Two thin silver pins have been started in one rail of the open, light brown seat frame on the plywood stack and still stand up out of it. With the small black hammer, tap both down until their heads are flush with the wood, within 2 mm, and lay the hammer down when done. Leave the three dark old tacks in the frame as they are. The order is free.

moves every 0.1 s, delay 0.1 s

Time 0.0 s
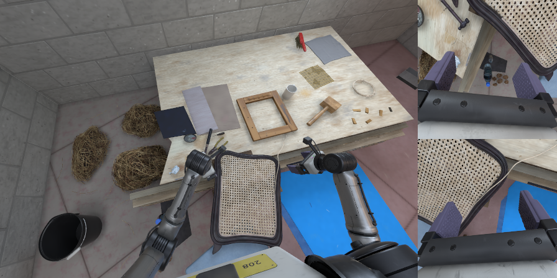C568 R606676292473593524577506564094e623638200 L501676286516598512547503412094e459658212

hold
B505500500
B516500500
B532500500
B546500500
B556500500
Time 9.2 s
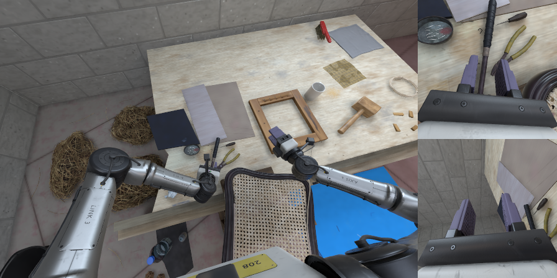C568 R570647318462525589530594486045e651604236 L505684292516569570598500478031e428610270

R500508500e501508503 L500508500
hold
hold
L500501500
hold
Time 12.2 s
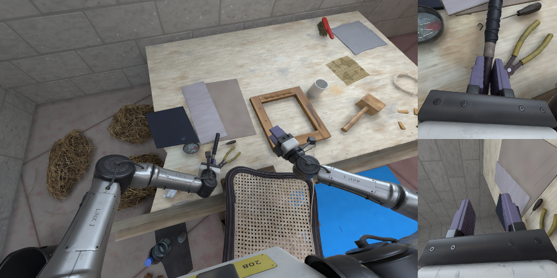C568 R570645317462525589530594486045e651602237 L506689297515569570598500479014e429615268

L503455506509505509500e506470517
L504468508511506511500e512477514
L505481510512506512500e517485511
L504490510513506513500e517492508
L504492509513507513500e516494506
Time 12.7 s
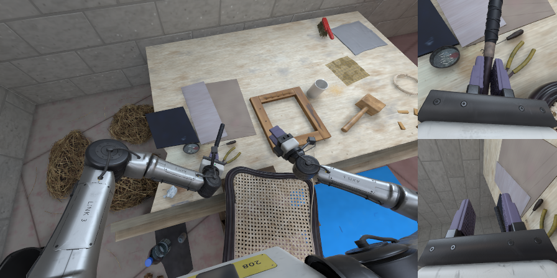C568 R570645317462525589530594486045e651602237 L508670300511560579594519472014e432603275

L504493509512507513500e510502501
L504493509512507513500e506506498
L504494509513506513500e503511496
L504493508513506513500e504509497
L505493508512507513500e502508497
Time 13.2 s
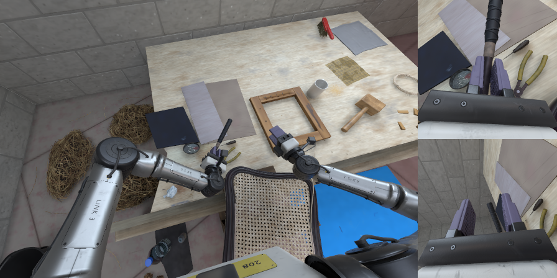C568 R570645317462525589530594486045e651602237 L510667305509543590582548469014e437604275

L505492509512507513500e502505498
L504493510513507513500e501508496
L504493509513507513500e498511494
L504493508513506513500e497511494
R498501500 L505493507512506512500e499508496
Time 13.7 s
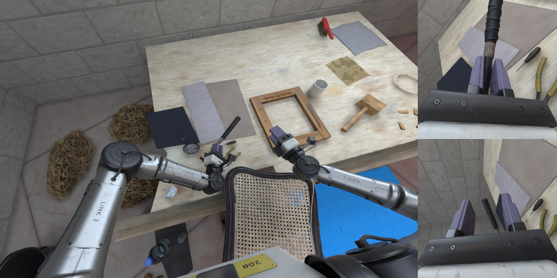C568 R570645317462525589530594486045e651602237 L512663310513524596564572473014e437608273

R486501503499500500500 L505493508512507512500e500506497
R472502506 L505493508512507513500e499505497
R460503508498500499500 L503493509513507513500e499505497
R457505508 L503493508513507513500e498504497
R462504507498500499500 L504494508512506512500e497505497
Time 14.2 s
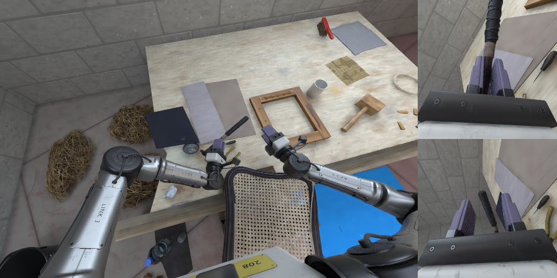C568 R560646319462527589530594484045e645612240 L515660314522506597543589485014e436611272

R471504505498500499500 L505494507511505511500e497505497
R484501503 L505495505509505509500e496505496
R495500501 L504496504507504507500e498502498
L502498502504502504500
hold
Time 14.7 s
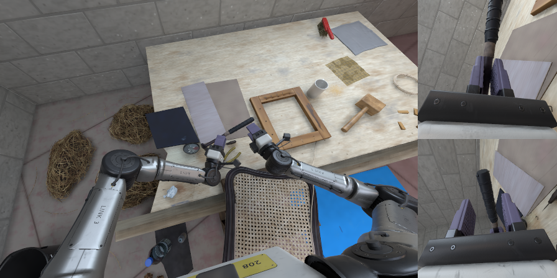C568 R547648322463530588532593482045e637623245 L517657317531493595525597499014e435614270

hold
hold
R494505514
R487510528
R483512537
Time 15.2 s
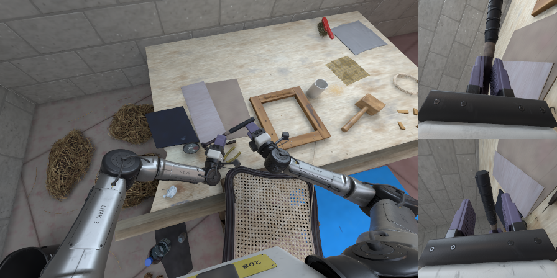C568 R546649325463530588532593482045e635623246 L517657317531492595524597500014e435613270

R482511537
R485510532
R489509523
R495506512
hold
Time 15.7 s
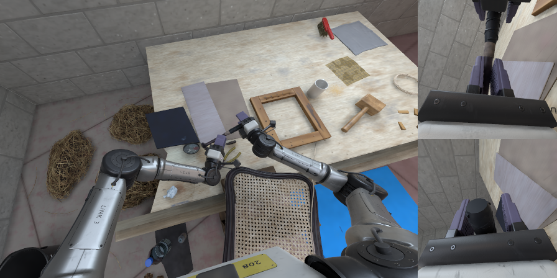C568 R538654341463530588531593482045e624631256 L517657317531492595524597500014e435613270

hold
R500499500500500500460
R500499501500500500460
R500499501500500500460
R500500500500500500460
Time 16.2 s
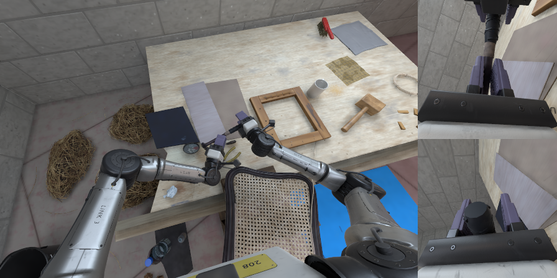C568 R538654341463530588532593482038e623631256 L517657317531492595524597500014e435613270

R500500500500500500467
hold
hold
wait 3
L500500500500500500526
hold
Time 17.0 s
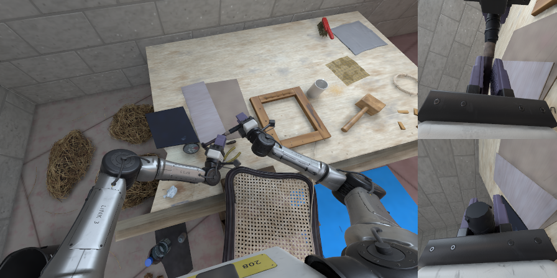C568 R538654341463530588532593482021e623631256 L517657317531493595524597500014e435613270

hold
hold
hold
hold
L497500490
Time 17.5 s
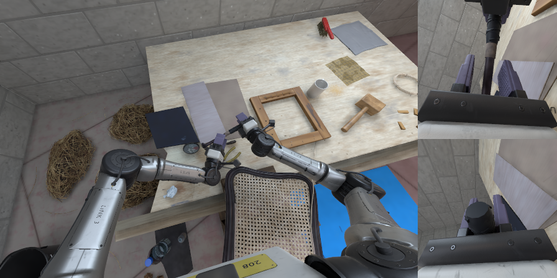C568 R538655341463530588533593482021e623631256 L517657317531493595524597500040e435613270

L491502472
L487503459
L485504458
R507501498499502502500 L489503469e486512488
R520502498499504503500 L495501486
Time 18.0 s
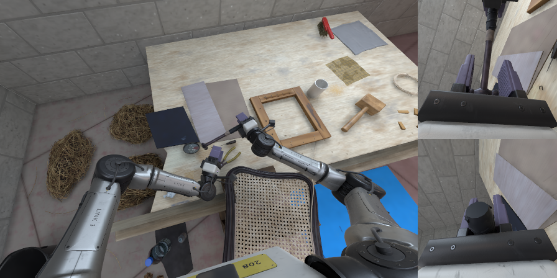C568 R538655341463529588532593482021e623631257 L512658301532493595523597499040e430616267

R534503497500506504500 L500500498501500500500
R546504495500508505500
R552505493501510505500 L502500500
R556505491501511506500
R556506491501511506500e521488470
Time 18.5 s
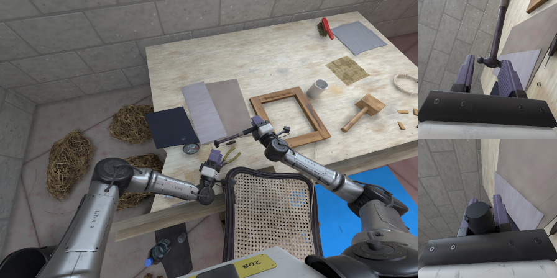C568 R559657338474526593523595480021e631629246 L511658299532492595523597500040e427618265

R556505492501511506500
R557505494501512506500
R558505493501512506500
R558505492501511506500
R557505492500511506500
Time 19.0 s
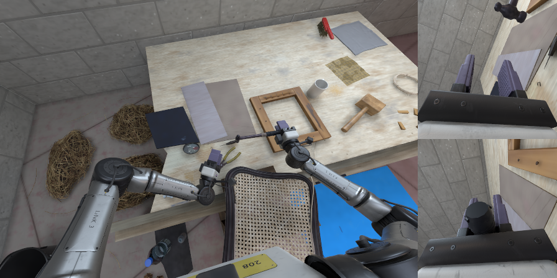C568 R589659334490522597509597479021e640623230 L511658299532492595523597500040e427618265

R557505492500512506500
R557504492501512506500e504495476
R557505492501512507500e502497477
R557506492501511507500e500499479
R558507492501511506500e498501481
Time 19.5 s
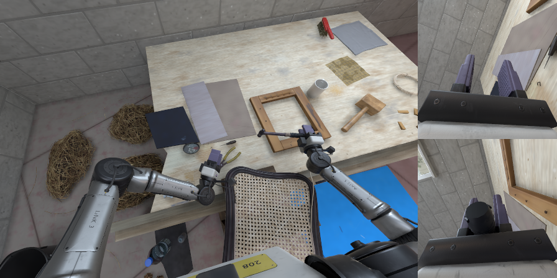C568 R619662330507521598495598479021e643620217 L511658299532492595523597500040e428618265

R558506492501512506500e496503484
R558505492501512506500e495504486
R557506492501512506500e495505489
R555506491501511506500e495505492
R553505491502511506500e495506495
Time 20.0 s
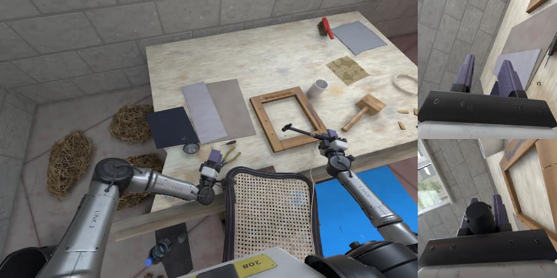C568 R649665326525521595482597483021e641621209 L511658299532492595523597500040e428618265

R547505492501510506500
R539504495501508505500
R527502497501505504500
hold
R503500500500501501500
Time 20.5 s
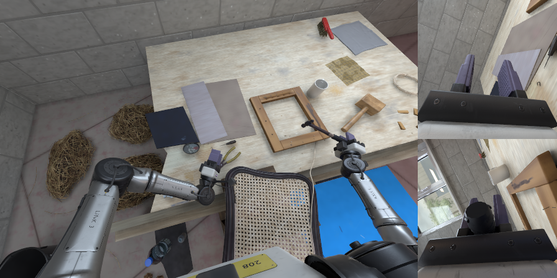C568 R669668323536521591473596488021e639625208 L511658299532492595523597500040e428618265

hold
R500500500
hold
hold
hold
hold
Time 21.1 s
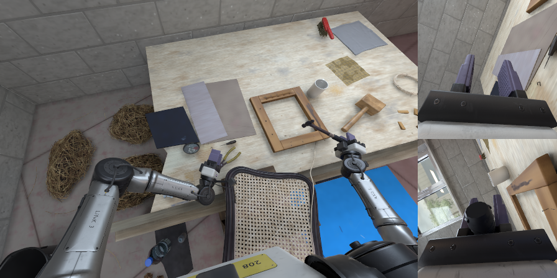C568 R669668322536521591474596488021e639625208 L511658299532492595523597500040e428618265

R500499501
R498499499501501501500
R495498495502503501500
R494511490500502495500
R496537487493498483500e486516500
R498559485488495474500e491513512
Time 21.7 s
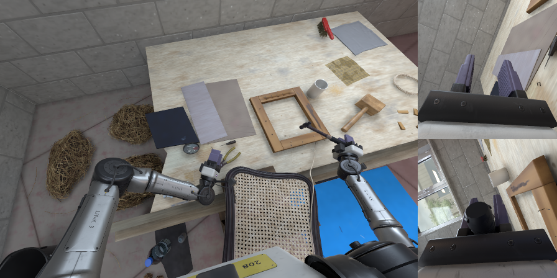C568 R667671320539519590480597488021e637626206 L511658299532492595523597500040e427618265

R499558487489494474500
R501513497498498495500
R501463507506503517500
R502436512511506528500e518476484
R500475505504502510500e521475502
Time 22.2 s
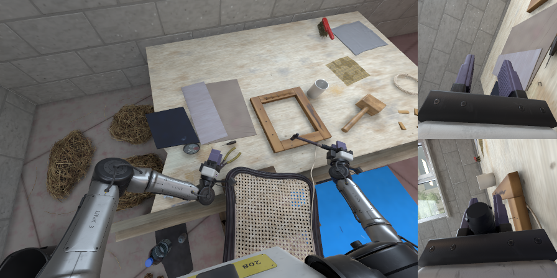C568 R667677318539520590487598484022e635629208 L511658299532492595523597500040e428618265

R501536494492496482500e507495519
R500564487487493471500
R496511498498498497500
R497447510510505526500
R503456508508504518500
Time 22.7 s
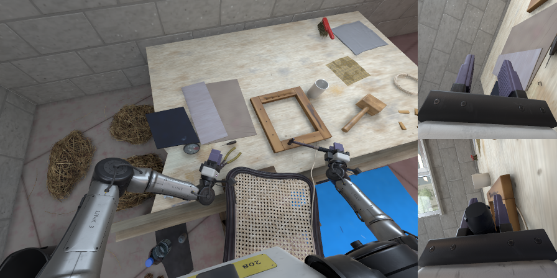C568 R666682317539520590495598481022e639626212 L511658299532492595523597500040e428618265

R505524495494497487500e493510507
R500559488488494474500
R493508499499499499500
R495448512511506526500
R502435516512506528500
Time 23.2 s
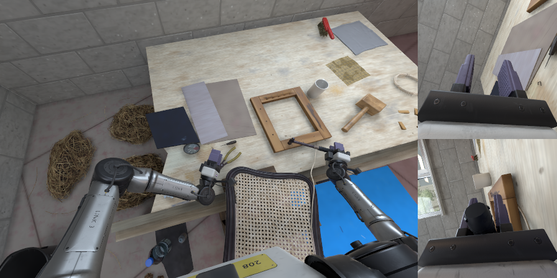C568 R666681318539520590493598482022e639626211 L511658299531492595523597500040e428618265

R505464510506503515500e506491493
Re500500497
hold
hold
hold
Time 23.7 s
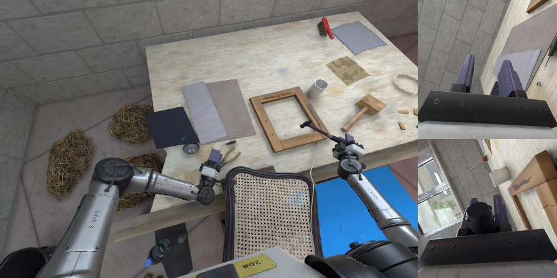C568 R666668321539520590474596490022e642621208 L511658299532492595523597500040e428618265

R504498501
R506497501
hold
hold
hold
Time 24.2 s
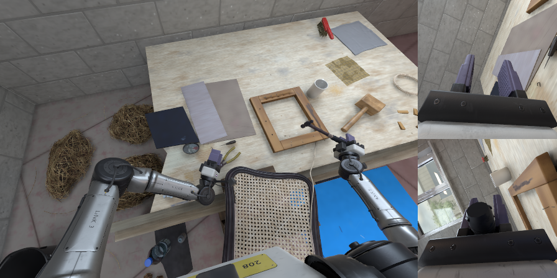C568 R667667321539520590474596490022e641621207 L511658299532492595523597500040e427618265

hold
hold
hold
hold
hold
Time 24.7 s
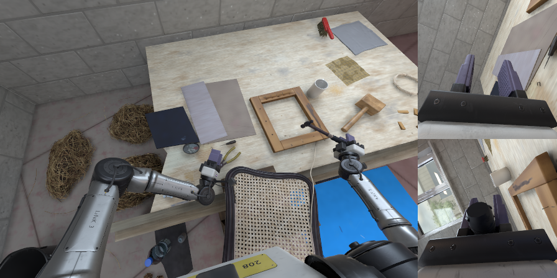C568 R667667321539520590474596490022e641621207 L511658299532492595523597500040e427618265

hold
hold
hold
R501500500
R502501500501501501500e492510497
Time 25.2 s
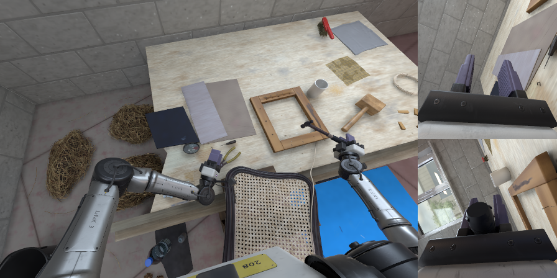C568 R667667321539520590474596490022e641621207 L511658299532492595523597500040e427618265

R503503500e486517496
R503504500500502502500e481521495
R503504500e478524496
R503504500501501501500e473528497
R502504501e472528500
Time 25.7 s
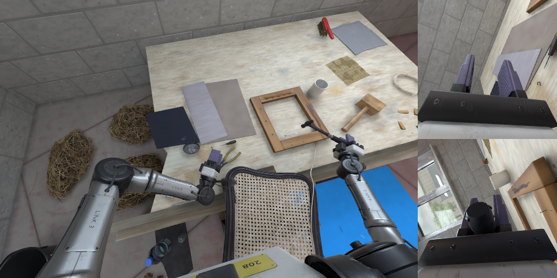C568 R669669321541520589473596491022e634629206 L511658299532492595523597500040e428618265

R501504501e474524502
R500504502500499502500e478519504
R500503502e484513504
R499501503501498501500e490508504
R498500503501497501500e495504503
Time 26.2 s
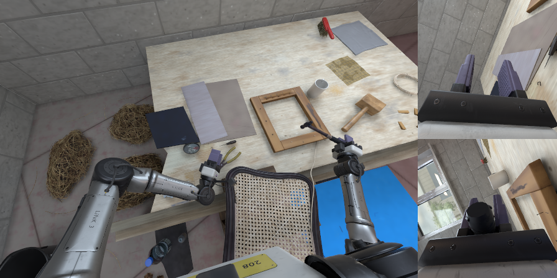C568 R669671322540520589474596491022e622641207 L511658299532492595523597500040e428618265

R498499503500497501500e499501502
R497498504500497501500e503498501
R498497504500497501500e505497501
R498496504500497501500e506496501
R499495504e506496500
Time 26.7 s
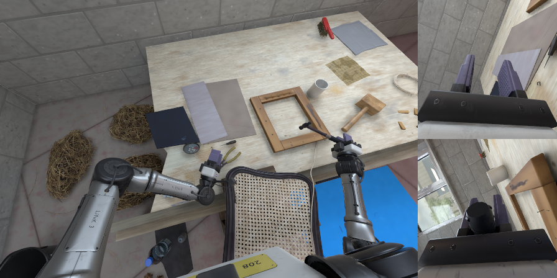C568 R668671323535519592475596489022e621642208 L511658299532492595523597500040e428618265

R499494503500498501500e505496500
R500494502
R501494501
R502495501
R502496501
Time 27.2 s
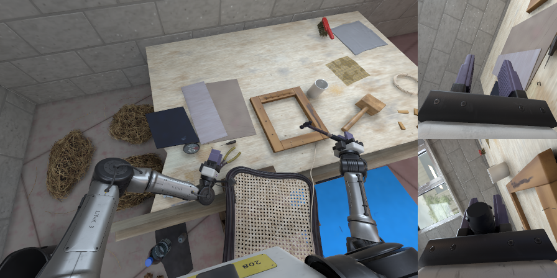C568 R667668324533520592475596488022e623640208 L511658299532492595523597500040e428618265

R501496501
hold
hold
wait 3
R499500501
hold
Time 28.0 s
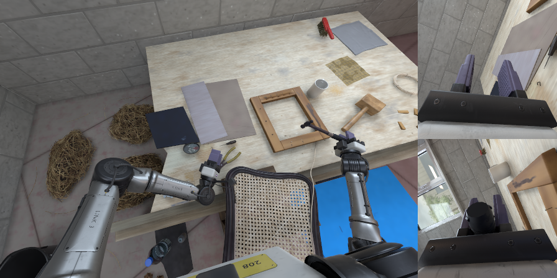C568 R668667325533520592475596489022e624640208 L511658299532492595523597500040e428618265

R499500500
hold
hold
R502541488493498481500
R504578478486496463500
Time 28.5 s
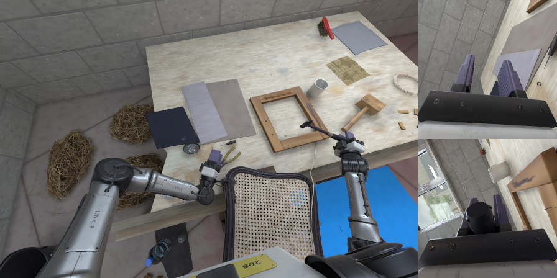C568 R668668324533519592478597488022e623640208 L511658299532492595523597500040e428618265

R497542485493499483500
R494461506508506522500
R500454510507505520500
R506516499496497492500
R505559488489493473500
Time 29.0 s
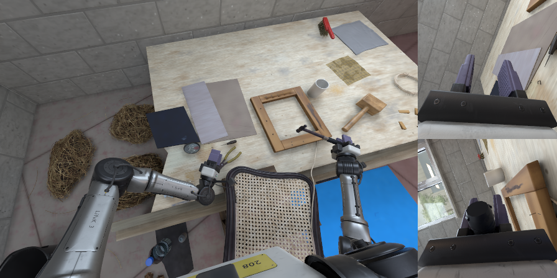C568 R668674322537520591486598485022e618644208 L511658299532492595523597500040e427618265

R495513496499499497500
R492449509510506527500
R499464506506504516500
R508532493493497483500
R504557488489495475500
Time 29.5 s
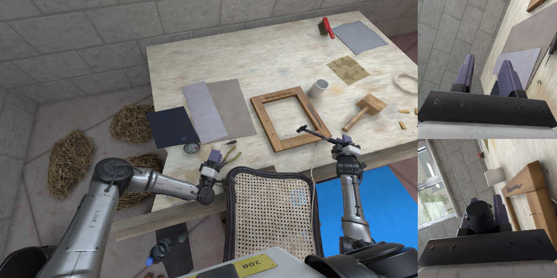C568 R668675321537519591488598484022e618643208 L511658299532492595523597500040e427618265

R492497501501500504500
R491440513511506529500
R499441513510505526500
R505474507
hold
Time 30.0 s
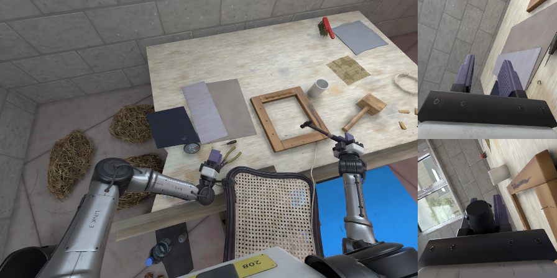C568 R668668323536520591474596490021e620642207 L511658299532492595523597500040e427618265

hold
hold
hold
hold
hold
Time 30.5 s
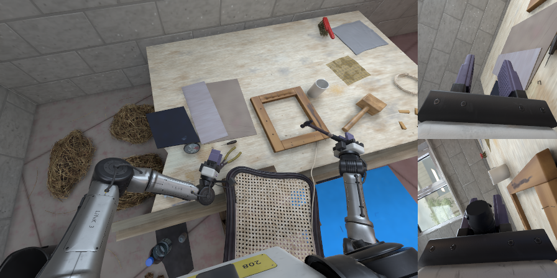C568 R667668323536520591475596489021e621642207 L511658299532492595523597500040e428618265

hold
hold
hold
R499501500
R500508499499498498500
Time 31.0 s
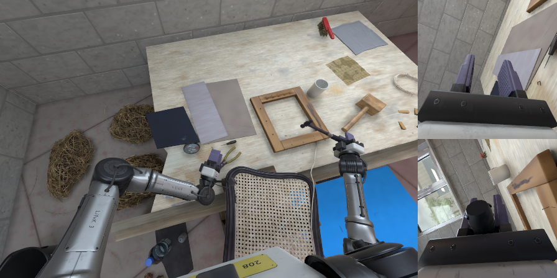C568 R667668323536520591475596489021e621642207 L511658299532492595523597500040e428618265

R501541492493495482500
R502575484487492465500
R497547489492495481500
R494473506505503516500
R498442513508506524500
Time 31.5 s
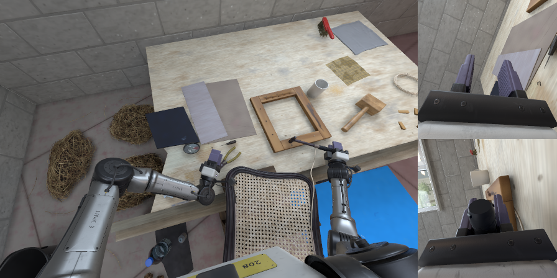C568 R667685319535519592500598480022e614647212 L511658299532492595523597500040e428618265

R503494502500500499500
R504557488489494473500e477516516
R496533492494497487500e490508507
R492459509508505521500
R498455510506504519500
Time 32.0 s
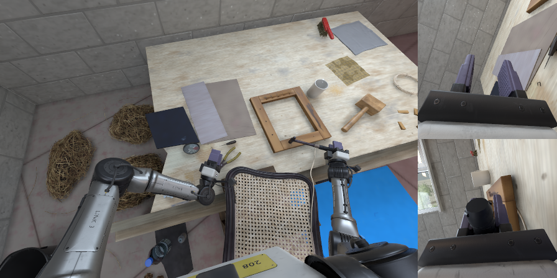C568 R667684320535519591499598480022e614647211 L511658299531492595523597500040e428618265

R506517498496497491500
R505556488490494474500
R495508497500499499500
R492445510510506527500
R500469505504503512500
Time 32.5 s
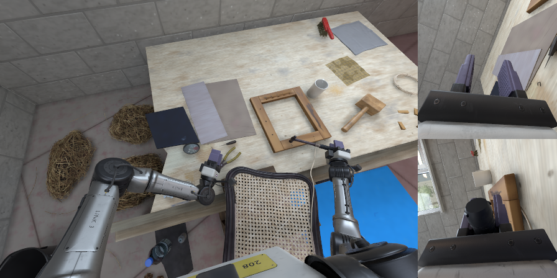C568 R666680320535519592494598482022e615646211 L511658299531492595523597500040e428618265

R509540491491495479500
R504549489491495478500
R494483504505502511500
R494449512509505525500
R503494503500500502500
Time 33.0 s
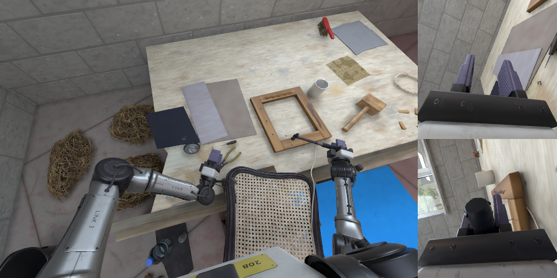C568 R667677321536519592489598484021e616646210 L511658299531493595523597500040e428618265

R509555489489494473500
R501533492495496486500
R491464507508504521500
R494453509507505521500
R502512497497498493500
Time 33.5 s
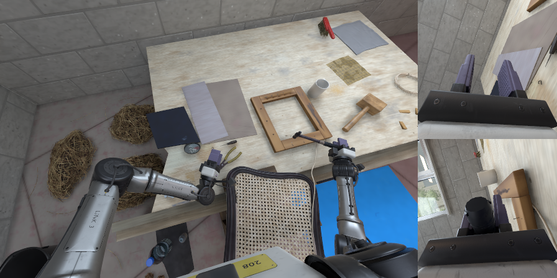C568 R667675321536519592486598485021e617645209 L511658299532493595523597500040e428618265

R505556486490494473500
R496513496499499497500
R492446512511506529500
R498437514511506529500
R505468508505502514500
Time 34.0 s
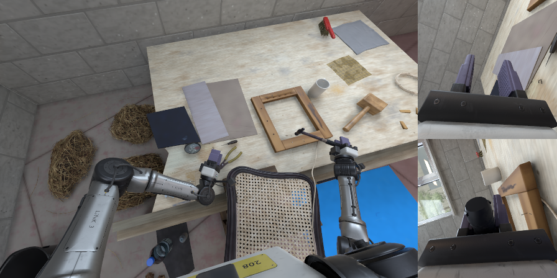C568 R666672322535519592480597488022e618644208 L511658299532493595523597500040e428618265

hold
hold
hold
hold
hold
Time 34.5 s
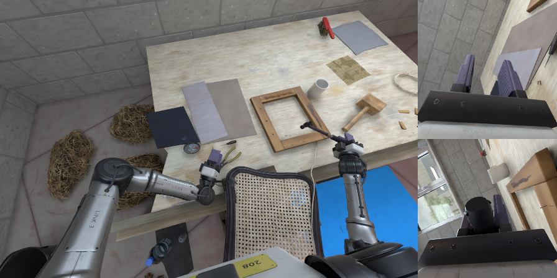C568 R666668322535519592475596489021e622641207 L511658299532492595523597500040e428618265

hold
hold
hold
hold
R500539493493497484500
